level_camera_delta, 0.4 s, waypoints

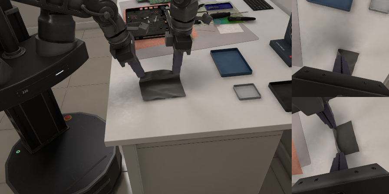R -59 481 696, 27 94 21, 7 20 -98, 2. L 63 486 711, -9 99 9, 7 10 -99, 2. Camera 1303, -5 65 76, 100 8 0

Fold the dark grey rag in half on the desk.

R508522460513500500503 L509521461506500500498
